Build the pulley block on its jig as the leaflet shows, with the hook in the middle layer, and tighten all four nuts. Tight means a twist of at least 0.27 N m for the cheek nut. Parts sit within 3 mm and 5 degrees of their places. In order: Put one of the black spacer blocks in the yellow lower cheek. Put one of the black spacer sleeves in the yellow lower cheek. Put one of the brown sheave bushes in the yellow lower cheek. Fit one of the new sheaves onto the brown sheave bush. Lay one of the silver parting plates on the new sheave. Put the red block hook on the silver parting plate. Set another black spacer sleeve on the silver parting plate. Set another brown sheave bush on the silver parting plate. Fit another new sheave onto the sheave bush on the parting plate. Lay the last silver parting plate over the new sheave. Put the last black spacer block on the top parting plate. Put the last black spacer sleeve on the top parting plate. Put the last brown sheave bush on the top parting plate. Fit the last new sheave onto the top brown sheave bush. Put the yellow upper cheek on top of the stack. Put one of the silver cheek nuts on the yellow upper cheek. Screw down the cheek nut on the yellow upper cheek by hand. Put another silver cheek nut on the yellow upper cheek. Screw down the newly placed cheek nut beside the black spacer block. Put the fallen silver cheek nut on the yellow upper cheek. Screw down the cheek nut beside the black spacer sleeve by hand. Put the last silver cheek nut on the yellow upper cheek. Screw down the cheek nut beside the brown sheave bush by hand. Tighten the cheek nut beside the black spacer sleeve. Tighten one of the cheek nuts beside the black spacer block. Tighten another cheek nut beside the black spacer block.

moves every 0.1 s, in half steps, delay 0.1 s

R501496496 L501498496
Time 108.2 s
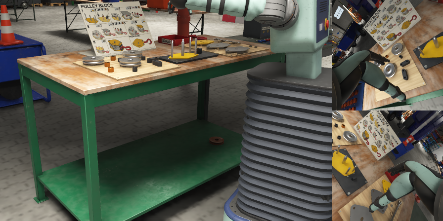C521 R577518724501600501418500557080t513490603i518589604m503589605e662504725 L516540652502600498583498444081t513510603i518411604m503410605e511518571

B504500495
B515499483
R498500501 L498498501 B529497468
B540495455
B547494447
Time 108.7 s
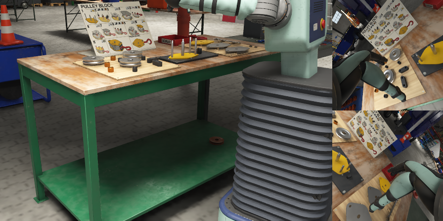C521 R580517731500600502422499563080t513490603i518589604m503589605e663504728 L514540664501600499578498438081t513510603i518411604m503410605e504518582

B550494445
B547495448
B539496456
B527497469
B513498485
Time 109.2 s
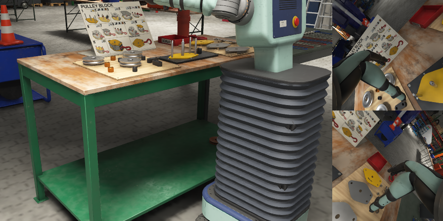C521 R587518759501600500435500576080t513490603i518589604m503589605e671504736 L510541705501600498565497424081t513510603i518411604m503410605e486518624

hold
hold
hold
hold
L497502505
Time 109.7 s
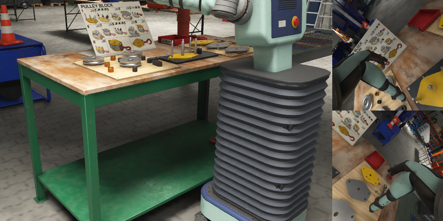C521 R589518759501600501437500577080t513490603i518589604m503589605e672504738 L511540706501600498564498423081t513510603i518411604m503410605e484518630

hold
hold
hold
hold
hold
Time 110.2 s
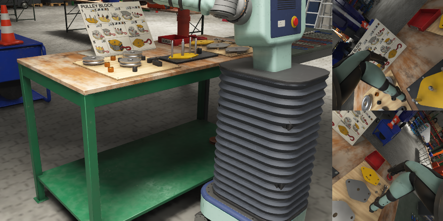C521 R589518759501600501437500577080t513490603i518589604m503589605e672504738 L511540707501600498564498423081t513510603i518411604m503410605e484518630

R497500497
R490502491495498503500
R482508481490496508500
R472514471483494512500
R460516462475490519500
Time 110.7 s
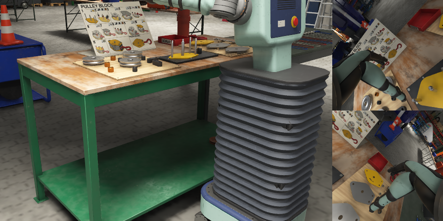C521 R586520757497600495435502576080t513490603i518589604m503589605e671505738 L511540707501600498564498423081t513510603i518411604m503410605e484518630

R450520449466490523500e489524512
R445520438457490527500e487530513
R441512429445492532500e486540515
R441502420432496537500e489548514
R443488417419498541500e487554513
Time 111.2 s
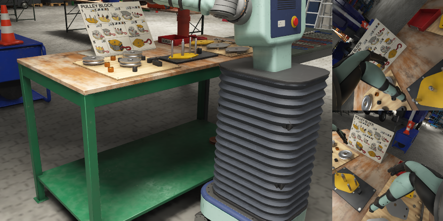C521 R568524737472582450426515566080t513490603i518589604m503589605e667515742 L511540707501600498564498423081t513510603i518411604m503410605e484518630

R450470423404502541500e489566512
R459450437390508540500e492572508
R469432464376514537500e497578503
R484422500365518532500e500586498
R503416542353520529500e509588490
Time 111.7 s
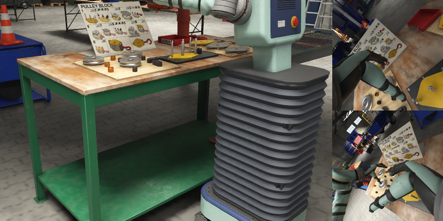C521 R557507724449485415421546540080t513490603i518589604m503590605e666533744 L511540707501600498564498423081t513510603i518411604m503410605e484518630

R526420574347516522500e518578484
R546428593346508515500e527562480
R561438599347496513500e532548479
R570454596351488512500
R569478592353482513500
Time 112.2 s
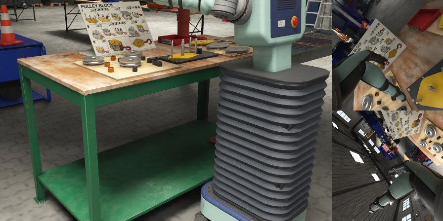C521 R571487751453412508415542468080t513490603i518589604m503590605e675547738 L511540707501600498564498423081t513510603i518411604m503410605e484518630

R567500583355476515500
R562520568357472516500
R554538550361472515500e535518473
R548552534365472514500e533516473
R540572524366476510500e531516474
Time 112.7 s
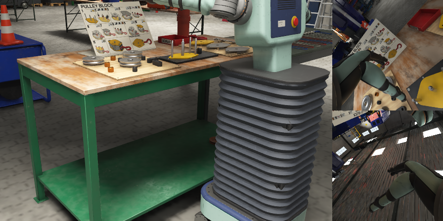C521 R587496772448476582429459443080t513490603i518589604m503590605e686551730 L511540707501600498564498423081t513510603i518411604m503410605e484518630

R534598520361484504500e526514475
R533624516357494497500e526514475
R537636507363502490500e522512476
R542632489374508487500e519510480
R543616475386512486500e519506482
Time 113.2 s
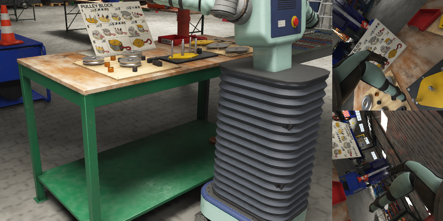C521 R596530775444565552431429515080t513490603i518589604m503590605e692555724 L511540707501600498564498423081t513510603i518411604m503410605e484518630

R543598465399514485500e516500485
R543576459413514484500e516500485
R541560458426512485500e511502488
R535546463438510485500e511498490
R530534468452510487500e510494494
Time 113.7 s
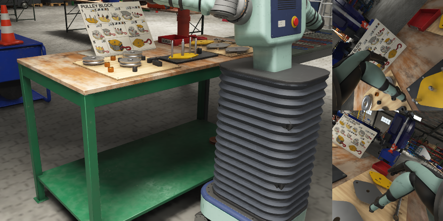C521 R608555763456589487431476568080t513490603i518589604m503590605e697558719 L511540707501600498564498423081t513510603i518411604m503410605e484518630

R525522473464508487500e507496496
R517514479476504490500e502498499
R509506486485502494500e502496500
Re500498502
hold
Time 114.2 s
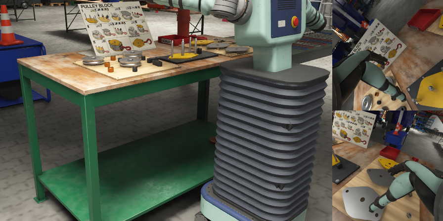C521 R613561757462586466434501575080t513490603i518589604m503590605e699557717 L511540707501600498564498423081t513510603i518411604m503410605e484518630

R500496498
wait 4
R499494494
hold
R501494496
hold
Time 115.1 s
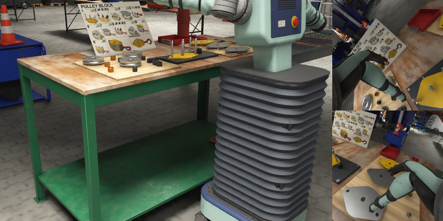C521 R613560756462586466434500575080t513490603i518589604m503590605e699557717 L511540707501600498564498423081t513510603i518411604m503410605e484518630

hold
L490508479500512500500
L480518461500524500500
L474524453500530500500
L476526453500534500500
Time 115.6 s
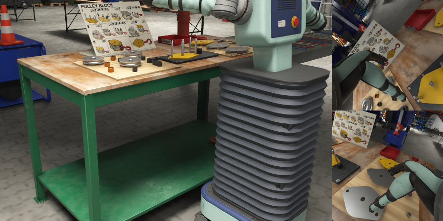C521 R613560757462586466434500575080t513490603i518589604m503590605e699557717 L509543703501600498557498418081t513510603i518411604m503410605e482522625

L477526458500534500500
L477524460500534500500
L479520460500534500500e494550447
L480520461500536500500
L480520462500534500500
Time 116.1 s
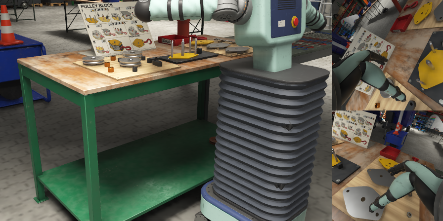C521 R613560757462586466434500575080t513490603i518589604m503590605e699557717 L503550691500600498527499404081t513510603i518411604m503410605e478536608

L482520463498534500500
L484522463498536500500
L485520466500534500500
L485520466500534500500
L486522464500536500500e508530473
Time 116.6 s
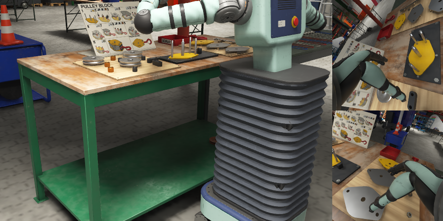C521 R613560756462586466434500575080t513490603i518589604m503590605e699557717 L497557681500600499491499400081t513510603i518411604m503410605e478546594

L486522464498534500500e508530475
L484522463498534500500
L484520463500536500500
L483520465500534500500
L483524465500534500500
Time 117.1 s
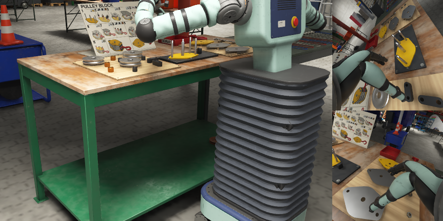C521 R613560756462586466434500575080t513490603i518589604m503590605e699557717 L493563672499600499461499408081t513510603i518411604m503410605e480552588

R500498498 L483528467500534502500
L485534470498534501500
L486540472498536500500
L487544476498534500500
L490550481500534502500e510528511
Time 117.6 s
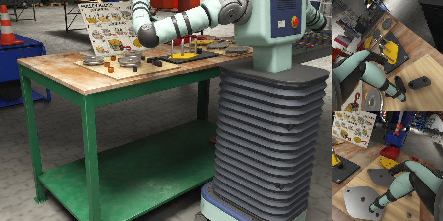C521 R613560756462586466434500575080t513490603i518589604m503590605e699557717 L487574663499600499430499428081t513510603i518411604m503410605e483557584

L493550488500530502500e511530515
L496546493500522500500
L499526496500512500500
L500506498
hold
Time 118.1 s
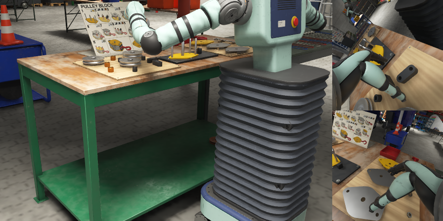C521 R613560757462586466434500575080t513490603i518589604m503590605e699557717 L485585661499600500417499444081t513510603i518411604m503410605e485563586

hold
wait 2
L500496498
L500494498
hold
hold
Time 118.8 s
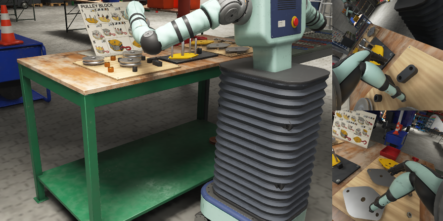C521 R613560756462586466434500575080t513490603i518589604m503590605e699557717 L485584661499600499417498444081t513510603i518411604m503410605e485562586

hold
Lt500501500i500499500
Lt500506498i500493497m500496498
Lt499513493i500490494m500489494
Lt500517489i500483489m500484490
Lt500515488i500484488m500484488
Lt501510491m500489491
Lt500505495i500493493m500493495
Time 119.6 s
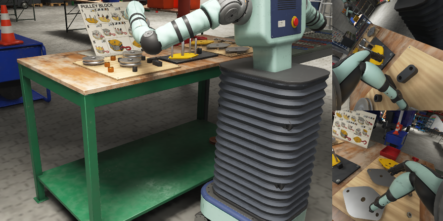C521 R613560756462586466434500575080t513490603i518589604m503590605e699557717 L485584661499600499417498444081t512526594i518396597m503396596e485562586

Li500497496m500497498
hold
L503500497t500495505i500509507m500506505
L506504493t500490508i500512509m500512509
L509508490t500489508i500512509m500513509
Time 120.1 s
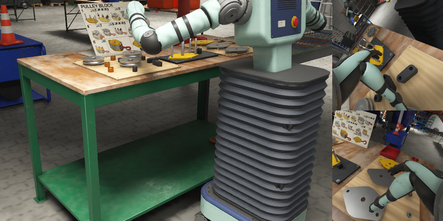C521 R613560756462586466434500575080t513490603i518589604m503590605e699557717 L485585661499600499417498444081t513531590i518391591m503390592e485563585

L511514488t500491506i500513508m500513508
L513518489i500512507m500513507
L511522490500502500500t500496502i500513505m500512504
L511526490t500496502i500513503m500512502
L508526492t500494503i500510501m500511500
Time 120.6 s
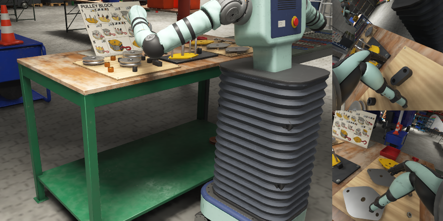C521 R613560756462586466434500575080t513490603i518589604m503590605e699557717 L488589658498600499417498445081t513518599i518411604m503410605e487566582

L503522495t500493504i500509500m500513500
L503518497t500492503i500512500m500513500
L501516496t500489502i500511500m500511500
L501512496t500490501i500505500m500505500
L500506498t500488501i500503500m500503500
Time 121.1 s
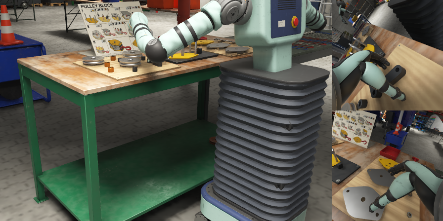C521 R613560756462586466434500575080t513490603i518589604m503590605e699557717 L489597657499600499417499445062t513505604i518430605m504430605e490570581

Lt500487500
L500498498t500493501i500505500m500502500
Lt501476498i500517497m500509498
Lt500498500i501500500m500501500
Lt500495500i500501501m500504501
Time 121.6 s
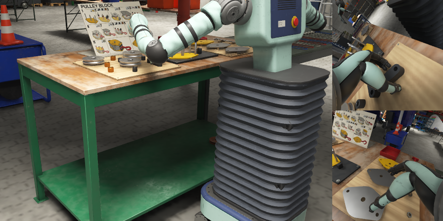C521 R613560756462586466434500575080t513490603i518589604m503590605e699557717 L489597657499600499417498445043t513490605i518437605m504434605e490570581

Lt500497500i500502501m500507501
Lt500489500i500511500m500511500
Lt500488500i500506500m500511500
Lt500495500i500503500m500505500
Lt500498499i500502499m500500499
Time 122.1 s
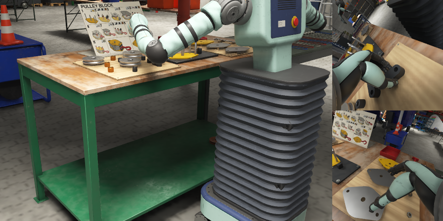C521 R613560756462586466434500575080t513490603i518589604m503590605e699557717 L489597657499600499417498445022t513479605i518445606m504444605e490570581

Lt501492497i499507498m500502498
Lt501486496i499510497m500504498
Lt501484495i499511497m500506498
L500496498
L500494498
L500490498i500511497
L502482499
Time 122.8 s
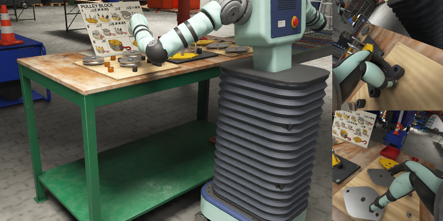C521 R613560756462586466434500575080t513490603i518589604m503590605e699557717 L489597657499600499417498445019t513477604i517446605m503445605e489570581

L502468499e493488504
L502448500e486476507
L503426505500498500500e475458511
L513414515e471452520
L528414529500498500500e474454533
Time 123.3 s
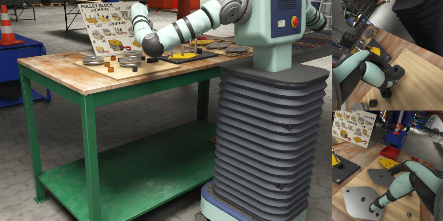C521 R613560756462586466434500575080t513490603i518589604m503590605e699557717 L490581659498600499417498444009t513471603i518451604m503447604e485561583

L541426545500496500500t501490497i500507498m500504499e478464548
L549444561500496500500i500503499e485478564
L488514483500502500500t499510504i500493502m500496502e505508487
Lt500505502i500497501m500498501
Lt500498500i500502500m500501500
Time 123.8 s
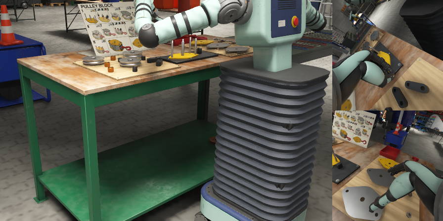C521 R613561757462586466434501575080t513490603i518589604m503590605e699557717 L493575663498600498418497443004t513467602i518453604m503449604e482557588

Lt501489497i500507498m500505499
Lt501490497
L502498500500494500500t499512503i500489502m500493502
L500500498500480500500t499520503i500483502m500486502
L499502494500470500500t500524503i500479502m500481502
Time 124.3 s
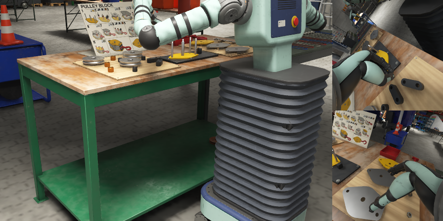C521 R613560757462586466434501575080t513490603i518589604m503590605e699557717 L493575662498600499420498440005t513468603i518451604m503449605e483558586

L499504494502466500500t500517501
L499504494502464500500i500492500m500492500
L499504496500464500500
L497502495500464500500e509510479
L499500496500464500500
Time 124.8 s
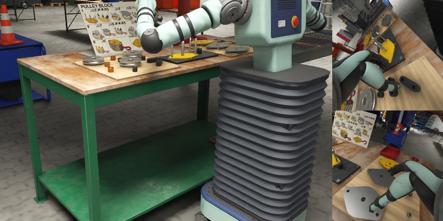C521 R613560756462586466434500575080t513490603i518589604m503590605e699557717 L493577661498600498447498415043t513489605i518433605m503432606e485561578

L501500496500464500500
L499502494500464500500
L499502494502464500500
L499502494502464500500e508506483
L499502496500464500500
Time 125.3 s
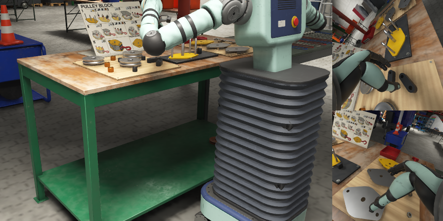C521 R613560756462586466434500575080t513490603i518589604m503590605e699557717 L493578660499600498480498402044t513489605i518433605m503432606e487561572

R500496498 L499502496500464500500
L501502496500466500500
L501502496500466500500e503502495
L501500496500464500500
L499502496502464500500
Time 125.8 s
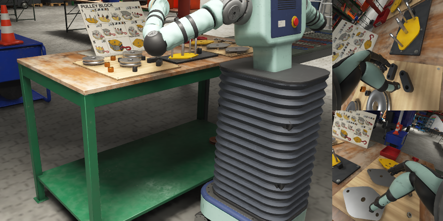C521 R613560756462586466434500575080t513490603i518589604m503590605e699557717 L493579660500600498510498401044t513489605i518433605m503432606e488561570

L499502496502464500500
L501502496500464500500
L501500496500464500500
L499500496500464500500e495498511
L499502496500464500500
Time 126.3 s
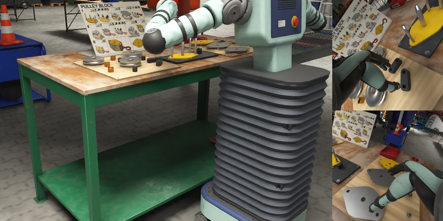C521 R613560756462586466434500575080t513490603i518589604m503590605e699557717 L493580660500600498544498410044t513489605i518433605m503432606e487559570

L501502496500464500500
L501500494500464500500
L501500494500464500500
L499502496500464500500
L499502496500464500500
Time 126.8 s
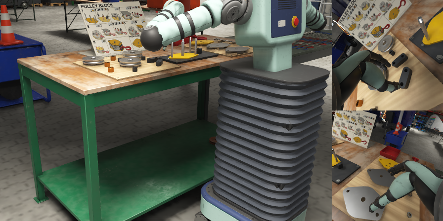C521 R613560756462586466434500575080t513490603i518589604m503590605e699557717 L493581659501600498572498431044t513489605i518433605m503432606e485557574

L501502496500464500500
L499502496500464500500
L499504496500464500500
L499502494500464500500
L499502494500466500500
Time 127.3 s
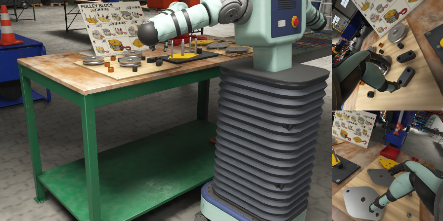C521 R613560756462586466434500575080t513490603i518589604m503590605e699557717 L492583659501600499592498460044t513489605i518433605m503432606e482553582

L498506491500470500500
L498508491500476500500
L499504494500486500500
hold
hold
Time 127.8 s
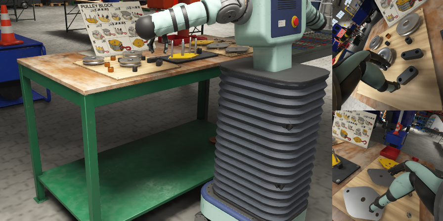C521 R613560757462586466434500575080t513490603i518589604m503590605e699557717 L491585658501600499598499480044t513489605i518433605m503432606e479548587

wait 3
L502498499
hold
hold
L503510507
L503524515
L502538519
L504546517
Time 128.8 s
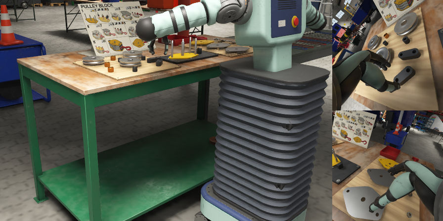C521 R613560756462586466434500575080t513490603i518589604m503590605e699557717 L492589661502600499598498480044t513489605i518433605m503432606e481553589

L504540507
L502530499502502500500
L501514496
hold
hold
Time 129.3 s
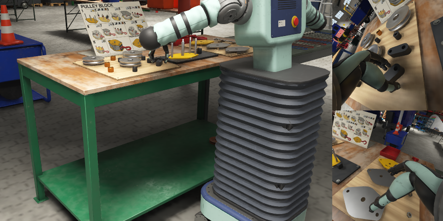C521 R613560756462586466434500575080t513490603i518589604m503590605e699557717 L492598662502600499598498479044t513489605i518433605m503432606e483559589

hold
Lt500493500i500506500m500506500
Lt500488500i500511500m500512500
Lt500487500i500512500m500513500
Lt500493500i500507500m500507500
Lt500494499i500504499m500502499
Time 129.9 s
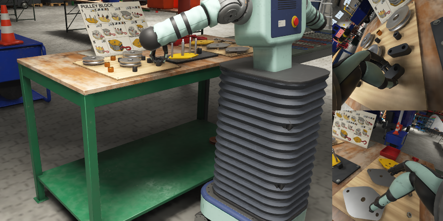C521 R613560756462586466434500575080t513490603i518589604m503590605e699557717 L492597662502600500598498479022t513478605i518443606m503443606e483559589

Lt501490497i500506498m500503498
Lt502484495i499510497m500505498
Lm500505498
Lt501485495i499511497m500506498
L500494498
hold
L500492498
